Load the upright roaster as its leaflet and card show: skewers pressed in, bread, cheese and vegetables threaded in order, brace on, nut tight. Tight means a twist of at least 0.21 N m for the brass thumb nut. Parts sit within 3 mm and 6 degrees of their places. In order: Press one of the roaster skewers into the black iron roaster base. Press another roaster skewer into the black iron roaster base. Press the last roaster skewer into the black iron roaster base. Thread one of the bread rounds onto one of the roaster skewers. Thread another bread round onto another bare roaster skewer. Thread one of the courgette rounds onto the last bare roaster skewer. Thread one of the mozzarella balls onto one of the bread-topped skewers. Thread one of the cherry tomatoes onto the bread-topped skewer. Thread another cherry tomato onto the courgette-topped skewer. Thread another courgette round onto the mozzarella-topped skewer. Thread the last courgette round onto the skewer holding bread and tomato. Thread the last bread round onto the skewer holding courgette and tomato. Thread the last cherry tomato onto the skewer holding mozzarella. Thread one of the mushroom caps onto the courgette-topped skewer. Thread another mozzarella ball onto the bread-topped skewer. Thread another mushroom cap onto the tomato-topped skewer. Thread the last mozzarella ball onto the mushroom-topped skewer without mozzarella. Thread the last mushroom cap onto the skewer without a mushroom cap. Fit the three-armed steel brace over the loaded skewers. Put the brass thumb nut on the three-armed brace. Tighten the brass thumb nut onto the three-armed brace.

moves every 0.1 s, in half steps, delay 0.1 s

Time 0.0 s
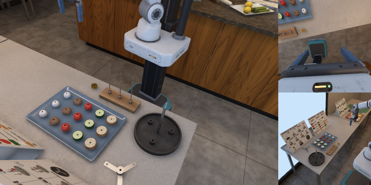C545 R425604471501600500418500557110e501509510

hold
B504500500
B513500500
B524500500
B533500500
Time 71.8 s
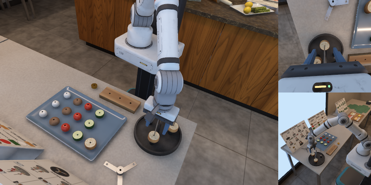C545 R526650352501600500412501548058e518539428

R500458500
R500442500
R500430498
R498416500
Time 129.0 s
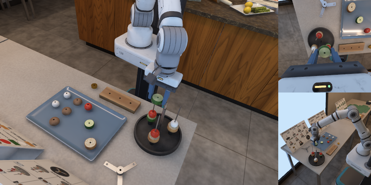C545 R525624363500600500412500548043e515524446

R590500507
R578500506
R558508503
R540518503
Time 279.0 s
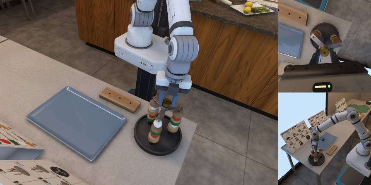C545 R533630365499600500600501492034e519525444

hold
R500500500500500500496
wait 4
R500500500500508500500
R500500500500516500500
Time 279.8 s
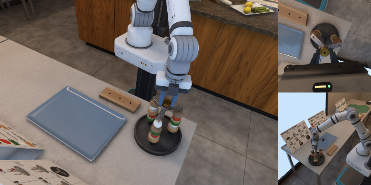C545 R533630365499600500600501490031e519525444

R500500502498526500500
R502500502498536500500
R502500502500548500500
R502500502502560498500
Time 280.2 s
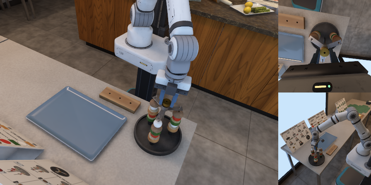C545 R533630365499600499594501466031e520525444

R502500502500572498500
R502500502500584500500
R502498502500596500500
R502498500500604500500
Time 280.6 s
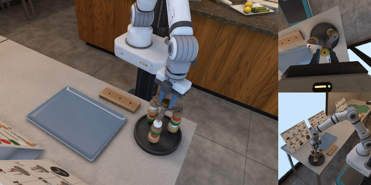C545 R533630365499600500560500420031e519525444

R502498500500608500500
R502498500500608500500
R502498500500608500500
R502498500500608500500
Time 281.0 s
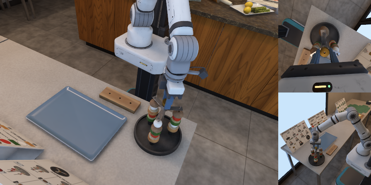C545 R533630365499600500487500401031e519525444

R502500500500610500500
R502500500500610500500
R502500500500608500500
R502500500500608500500
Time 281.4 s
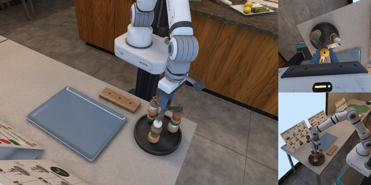C545 R533630365500600501428500431031e520525444

R502498500498608500500
R502498500498608500500
R500498500500610500500
R500498500500610500500
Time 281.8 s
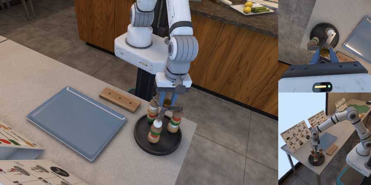C545 R533630365500600500400500501031e519525444

R500498500500608500500
R500498500500608500500
R500498500500608500500
R500498500500610500500
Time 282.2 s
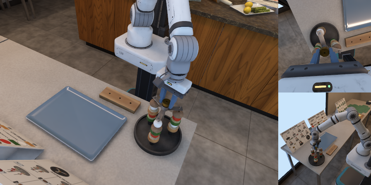C545 R533630365500600500429500571031e519525444

R500498500500610500500
R500498500500608500500
R500500500500608500500
R500500500500608500500
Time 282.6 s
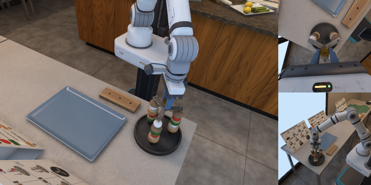C545 R533630365500600500499500600031e519525444

R500500500500600500500
R500500500500592500500
R500498500500580500500
R500498500500568500500
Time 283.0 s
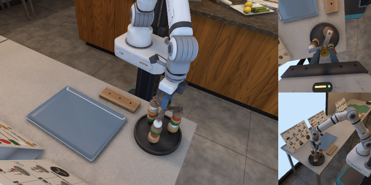C545 R533630365500600500563500578031e519525444

R500498500500554500500
R500500500500544500500
R500500500500532500500
R500500500500522500500
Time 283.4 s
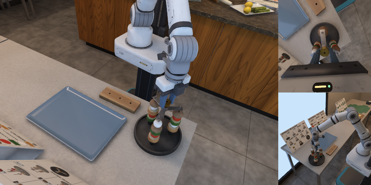C545 R533630365500600500588500548031e519525444

R500500500500512500500
hold
hold
R500500500500500500514
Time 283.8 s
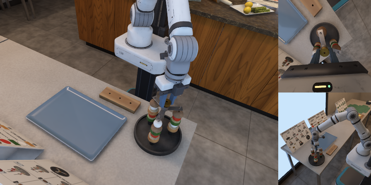C545 R533630365500600500590500543031e519525444

R500500500500500500511
hold
hold
R500500502500498500500
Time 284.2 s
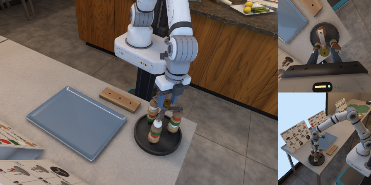C545 R533630365500600500590500543042e519525444

R500498500500492500500
R500498500500484500500
R500498498500474500500
R502500500500464500500
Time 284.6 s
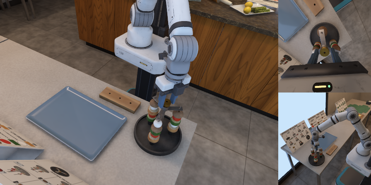C545 R533630365500600500585500552042e519525444

R502500500500452500500
R500500500500440500500
R500500500500428500500
R500500500500418500500
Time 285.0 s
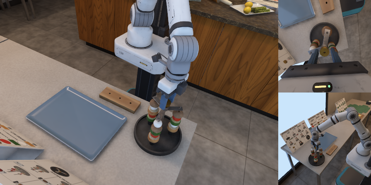C545 R533630365500600500563500578042e519525444

R502500502500406500500
R500500502500396500500
R500500502500392500500
R500498500500392500500
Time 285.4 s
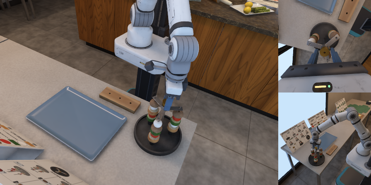C545 R533630365500600500499500600042e520525444

R500498500500392500500
R500498500500392500500
R500500500500392500500
R500500500500392500500
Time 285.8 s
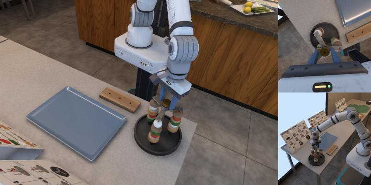C545 R533630365500600500423500564042e520525444

R500500500500390500500
R500500500500390500500
R500498500500392500500
R500498500500392500500
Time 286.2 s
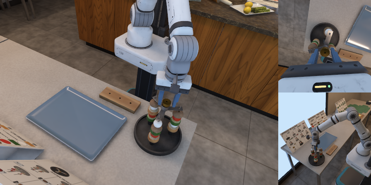C545 R533630365500600500400500501042e519525444

R500498502500392500500
R498500502500392500500
R500500502500392500500
R500500500500392502500
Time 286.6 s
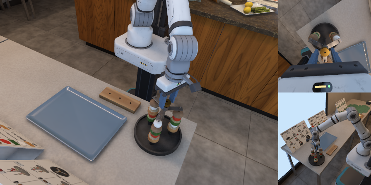C545 R533630365500600500434501425042e519525444

R502500500500390502500
R502500500500390500500
R500500500500392500500
R498500502500392500500
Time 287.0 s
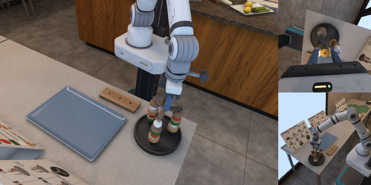C545 R533630365500600500506500400042e520525444

R500498502500392500500
R500498500500392500500
R500498498500400500500
R500500500500410500500
